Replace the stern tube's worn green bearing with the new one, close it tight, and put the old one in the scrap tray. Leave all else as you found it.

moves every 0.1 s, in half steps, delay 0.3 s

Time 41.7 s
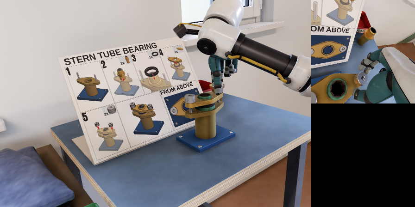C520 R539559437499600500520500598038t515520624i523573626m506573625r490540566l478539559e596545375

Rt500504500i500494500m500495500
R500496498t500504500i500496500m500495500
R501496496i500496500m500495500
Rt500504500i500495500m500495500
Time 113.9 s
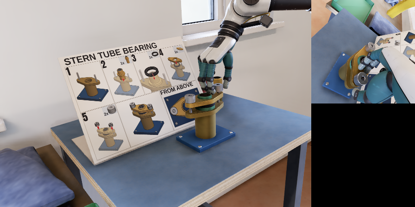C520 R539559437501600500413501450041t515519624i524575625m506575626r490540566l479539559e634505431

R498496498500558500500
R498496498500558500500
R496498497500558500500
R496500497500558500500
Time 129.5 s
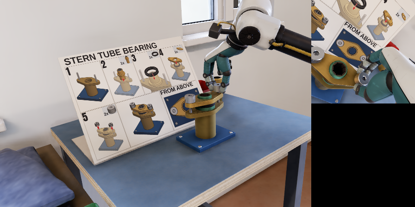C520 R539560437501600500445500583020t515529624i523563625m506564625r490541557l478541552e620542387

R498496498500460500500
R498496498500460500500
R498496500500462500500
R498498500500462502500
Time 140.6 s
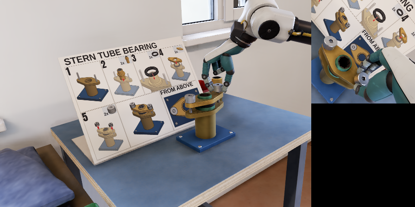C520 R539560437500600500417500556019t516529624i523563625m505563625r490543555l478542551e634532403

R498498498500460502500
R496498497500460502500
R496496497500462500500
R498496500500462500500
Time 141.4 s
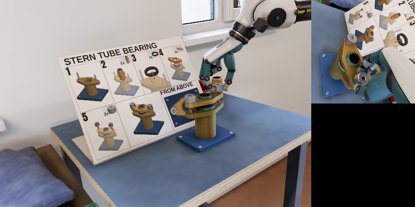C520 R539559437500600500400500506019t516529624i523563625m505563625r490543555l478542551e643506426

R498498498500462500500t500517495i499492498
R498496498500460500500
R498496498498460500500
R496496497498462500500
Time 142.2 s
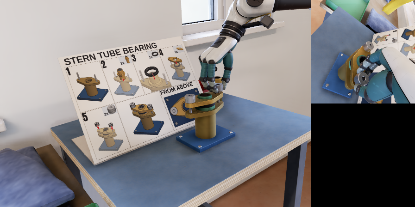C520 R539559437500600500414500449019t515529624i524563625m505563625r490543555l478542551e636503432

R498496498500460500500
R498498498500462500500
R498498498500462498500
R498496498502460498500
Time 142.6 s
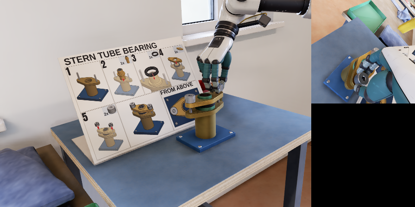C520 R539559437500600500433499426019t515529624i524563625m505563625r490543555l478542551e629510430

R496496497502460500500
R498496498500462500500
R498496498500462498500
R496498497500470498500
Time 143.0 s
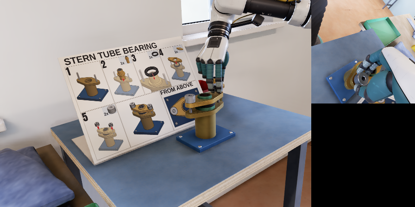C520 R539559437500600500453500412019t515529624i524563625m505563625r490543555l478542551e619516427

hold
R498498498502496500500
R498496498
hold
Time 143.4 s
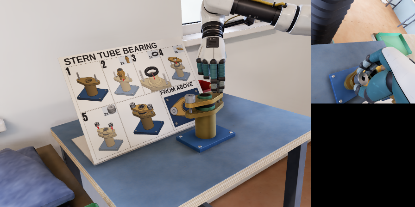C520 R539559437500600499479499402019t516528624i524563625m505562625r490543555l478542551e610520425

R498494498
R498492498
R498490498m501493498
hold
hold
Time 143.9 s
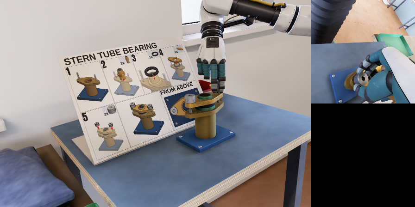C520 R539559437500600500480500402019t516528624i524563625m505562625r490543555l478542551e609520424

hold
R498488498
R500482498
R500478498
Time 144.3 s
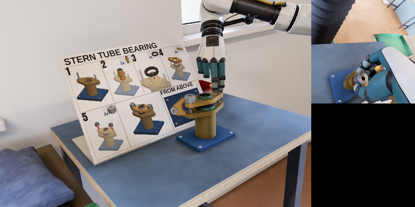C520 R539558437500600500480500402019t515529624i524563625m507563626r490543555l478542551e609520425

R502480500m499491496
R509478507
R520478517
R533488533
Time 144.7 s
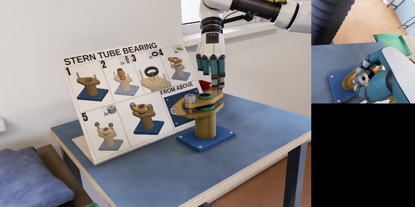C520 R539556437500600500480500402019t515529624i524563625m507564626r490543555l478542551e610519426

R544502547
R551510554
R551512554
R547524550
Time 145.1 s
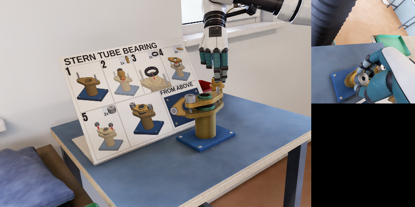C520 R542553441500600500480500402019t515529624i524563625m506563626r490543555l478542551e613514430

R542538541
R536554528
R532562519
R527566512
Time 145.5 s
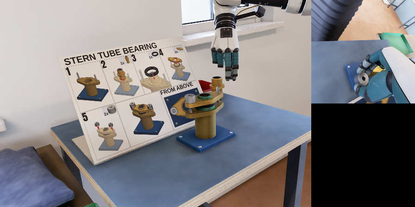C520 R553556453500600500479500402019t515529624i524563625m506563626r490543555l478542551e620507434

R521564509
R514556504
R508546503
R502542500
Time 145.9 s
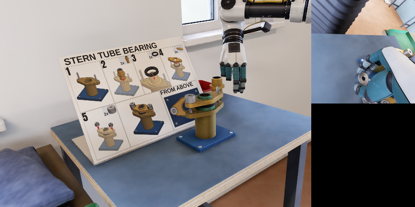C520 R560569458500600500479500402019t515529624i524563625m506563626r490543555l478542551e620511431

R498542498
R499542496t502518495
R498536498
R498522498
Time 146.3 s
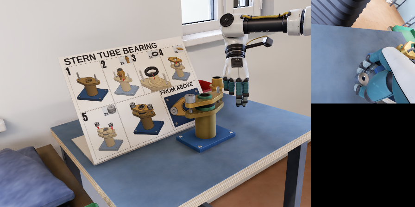C520 R562581459500600500479500402019t515529624i524563625m506563626r490543555l478542551e616516428

hold
hold
hold
hold
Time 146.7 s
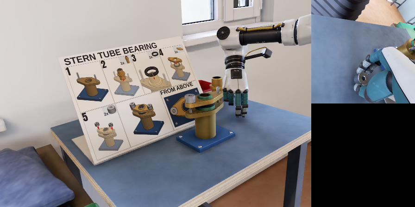C520 R561589459500600500479500402019t515529624i524563625m506563626r490543555l478542551e611520425

hold
R502496498
R502494498
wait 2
R500496498
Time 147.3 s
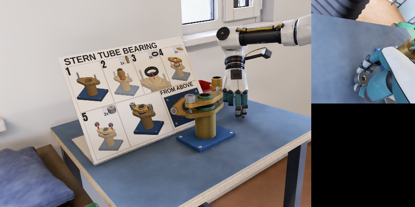C520 R561589459500600500480500402019t515529624i524563625m506563626r490543555l478542551e611520425

hold
R500498498
R501502496
R501504496
R499504496
R499504496
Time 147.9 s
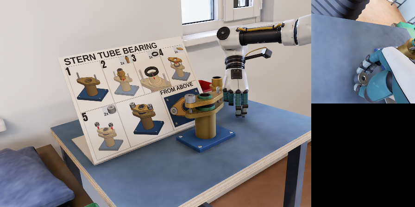C520 R562589460500600500480500402019t515529624i524563625m506563626r490543555l478542551e611520425

R499504496
R501502496
hold
hold
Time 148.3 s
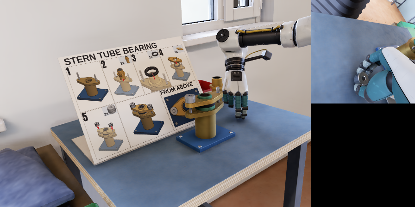C520 R561590459500600500479500402019t515529624i524563625m506563626r490543555l478542551e610520425

R500496498
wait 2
Rt501509498i499496499m500495498
Rt500499500i500499500m500499500
Rt500498500i500502500m500502500
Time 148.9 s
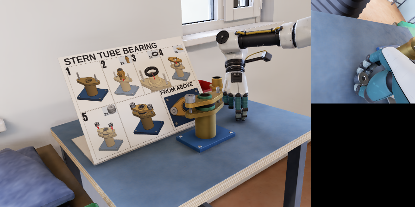C520 R561592459500600500480500402019t515529624i524563625m506563626r490543555l478542551e610521424

Rt500497500i500504500m500504500
Rt500491500i500511500m500512500r500499502l500499501
Rr500496503l501498505
Rt500495500i500506500m500506499r500499505l500499504
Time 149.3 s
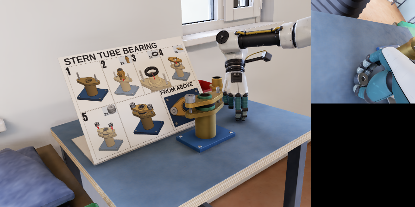C520 R561592459500600500479500402024t515526625i524565626m506565626r490543555l478542551e610521424

Rt500499500i500501500m500501499r500499504l501498504
Rt500501500r500500506l501499504
Rl501499504
hold
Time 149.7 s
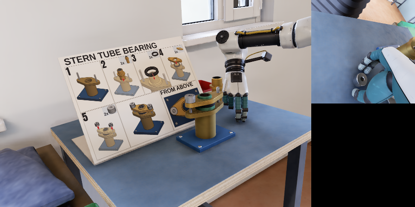C520 R561592459500600500479500402041t515518625i524574626m506575626r490540559l478540554e610521424

Rr500500502
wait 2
R500472498
R500448498
R500434498
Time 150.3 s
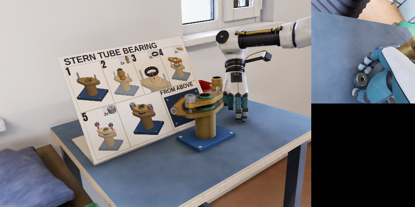C520 R561592459500600500479500402040t515519625i524574626m506575625r490540566l479539559e610521424

R499434496
R495432493498502500500
R489428490498504500500
R480424487500506500500
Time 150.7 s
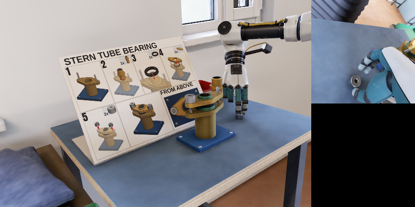C520 R561583459500600500480500402040t515519625i524574626m506575625r490540566l479539559e615517427

R472422484500508500500
R467424479500512500500
R465428477500518500500
R463444474498528500500
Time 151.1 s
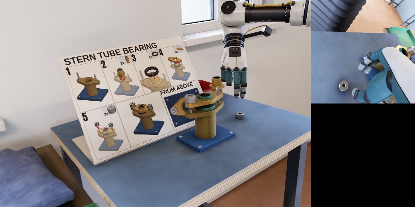C520 R559569458500600500477500403040t515519625i524574626m506575625r490540566l479539559e621510432

R462460472498536500500
R464476470500538502500
R468484469500540502500
R472490470500540500500
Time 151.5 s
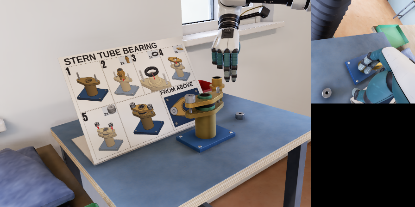C520 R553556454500600501467501405040t515519625i524574626m506575625r490540566l479539559e624503435

R472492472500540500500
R470494471500540502500
R470494471500540502500
R472494472500540500500
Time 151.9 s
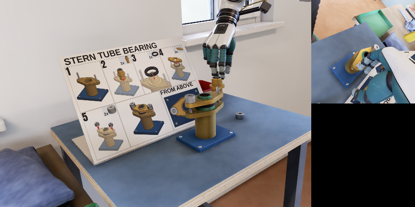C520 R545552448501600500440500420040t515519625i524574626m506575625r490540566l479539559e629498437

R474492472500542500500
R474494474500540500500
R473494476500540500500
R475496478500540502500
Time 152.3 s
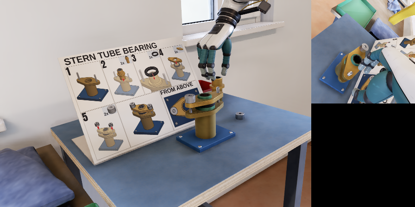C520 R539551442501600500419500441040t515519625i524574626m506575625r490540566l479539559e633496437

R477496480502540500500
R478498483502540500500
R479498481500540500500
R483498481500540500500
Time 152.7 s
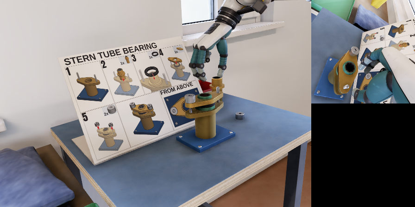C520 R534550437500600499405500467040t515519625i524574626m506575625r490540566l479539559e635500434

R482498483500540500500
R482498485502542500500
R484500483502540498500
R484498483500540498500
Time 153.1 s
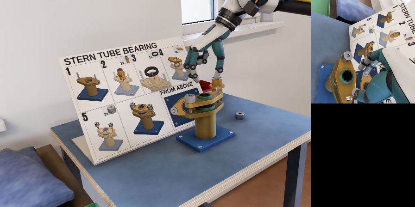C520 R531550434500600499400500492040t515519625i524574626m506575625r490540566l479539559e632516424

R486500484500540500500
R486500484502540500500
R486500484502538498500
R486500486500538498500
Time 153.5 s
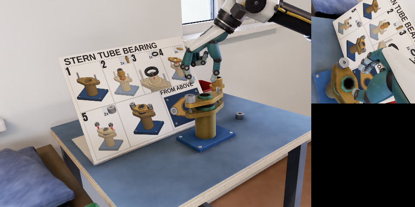C520 R527550431500600499403500525040t515519625i524574626m506575625r490540566l479539559e622532408

R484500487500540498500
R484500487502540498500
R484500485502540498500
R486500486502540498500
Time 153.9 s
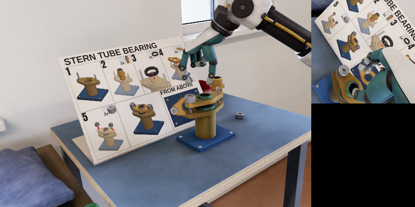C520 R525550429499600499413500549040t515519625i524574626m506575625r490540566l479539559e609542389

R486498486500540498500
R486500486500540498500
R486502486502538500500
R488504486502536500500
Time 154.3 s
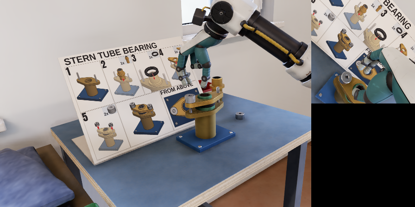C520 R521551426500600500433500575040t515519625i524574626m506575625r490540566l479539559e595545372

R490506488500530500500
R493510493500516500500
R498514498
R500508498
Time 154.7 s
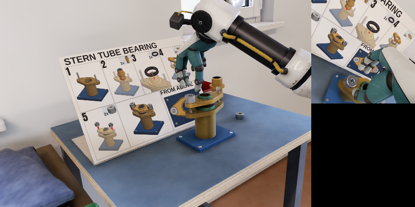C520 R519552423500600500457500590040t515519625i524574626m506575625r490540566l479539559e586543362

hold
hold
hold
hold
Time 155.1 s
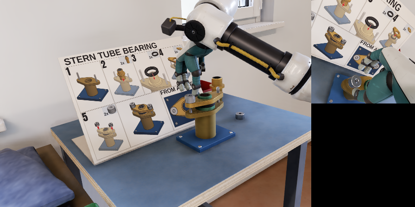C520 R518554423500600500463500593040t515519625i524574626m506575625r490540566l479539559e585543360

hold
R499500496
hold
R500498498
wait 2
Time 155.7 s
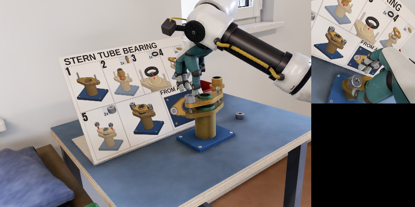C520 R518554423500600500463500593040t515519625i524574626m506575625r490540566l479539559e585543359

R499504496
R499512496500498500500
R499514496
R498514498500496500500
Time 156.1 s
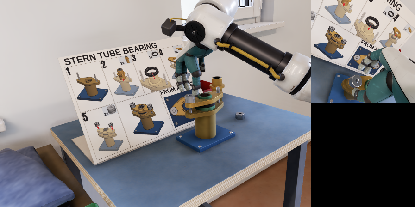C520 R518555423500600500463500593040t515519625i524574626m506575625r490540566l479539559e585543359

R498514498
R500512498500498500500
R500506498
hold
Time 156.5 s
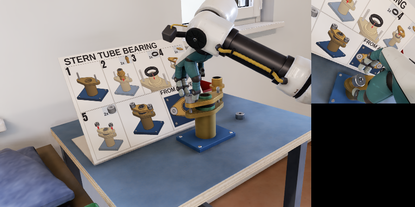C520 R517558422500600500461500592040t515519625i524574626m506575625r490540566l479539559e587543359

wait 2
Rt500505500i500494500m500495500
hold
Rt500505500i500494500m500495500
Rt500505500i500494500m500495500
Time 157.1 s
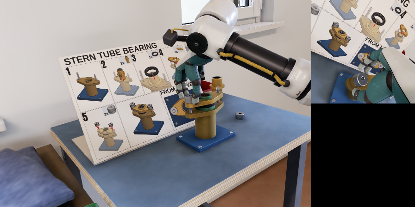C520 R517560422500600500461500592040t515519625i524574626m506575625r490540566l479539559e588543359

Rt500505500i500494500m500495500
Rt500505500i500494500m500495500
Rt500500499m500495500
Rt500502499m500499500
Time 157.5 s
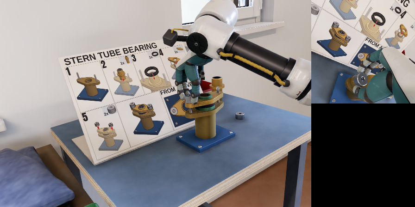C520 R517560422500600500461500592027t515526625i524566626m506568625r490540566l479539559e588543359

Rt502523493i498488496m500491496r500500499l500501499
Rt505542481i496479491m499482491r500500497l500500498
Rt507552469i495473486m499476486l501500497
Rt507550469i495473486r500500497l501500497
Rt507550469i495472486m500475486r500500497
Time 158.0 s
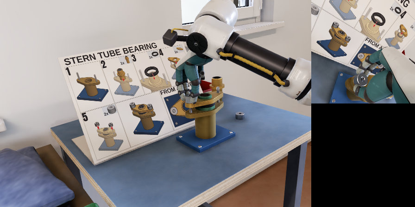C520 R517560422500600500461500592020t515528624i524562626m506564625r490540566l479539559e588543359

Rr500500497l500500498
Ri494473487r500500497l500500498
hold
Rr500501497l500501498
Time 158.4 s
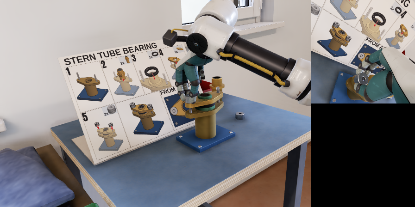C520 R517560422500600500461500592016t516531624i525560625m505564625r490540562l479539555e588543359

hold
hold
Rt503528489i497486495m500486494
Rt499500500i500499500m500499500r500499501l500499501
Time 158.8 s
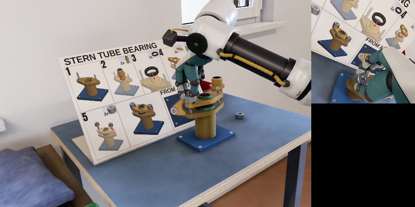C520 R517560422500600499461500592016t515531624i524561625m505564625r490541558l479540553e588543359

Rt500498500i500502500m500502500
Rt500497500i500504500m500504500r500500501
Rt500491499i500510499m500511499r500500502l500500502
Rt500488499i499514499m501512500l500500503
Rt500491500i499509500m501506501r499501504
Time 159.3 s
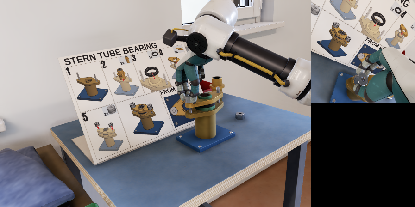C520 R517560422500600500461500592021t515528625i525562626m505565625r491540558l479539553e588543359

Rt500498500r499501504l501499503
Rm501499500r500500504
Rr500499503l501500502
Rr500500502
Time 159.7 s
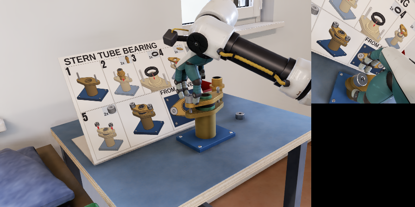C520 R517560422500600500461500592044t515517624i524575625m506576625r490540561l478539556e588543359

hold
Rt500500501r500500501l500500501
R502498500 B500500501
R506498503 B500500504
R509498505500502500500 B500500507
R508496503 B500500507
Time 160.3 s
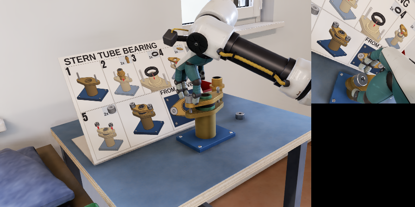C520 R517560422500600500461500592043t515518624i523576625m506575625r490540566l479539559e588543359

R504496501
hold
hold
hold
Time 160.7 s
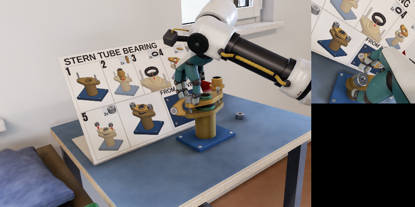C520 R517560422500600499460500592043t515518625i523576625m506575625r490540566l479538559e588544360

R502498500 B500500501
R503498505500502500500 B499500505
R506496511500504500500 B497500509
R510496516500506500500 B495500513
R515496518500506500500 B495500516
R519496521500508500500 B494500519
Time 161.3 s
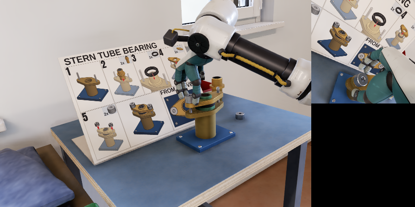C520 R517560422500600499460501592043t515518625i523576625m506575625r490540566l479538559e589544361

R518496525502508500500 B493500520
R516498527502508500500 B493500521
R518498525500508500500 B493500522
R517498525500510500500 B493500521
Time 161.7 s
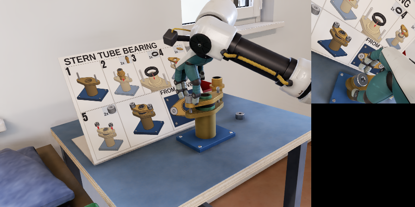C520 R517560422500600499460501592043t515518625i523576625m506575625r490540566l479538559e591544365

R515498522500508500500 B494500519
R513498518500506500500 B495500517
R510496514500506498500 B496500514
R507496509 B496500510
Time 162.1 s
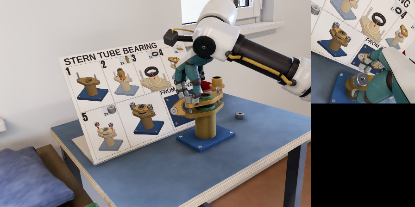C520 R517560422500600499460500592043t515518625i523576625m506575625r490540566l479538559e594545370

R503496505500502500500 B498500505
hold
hold
hold
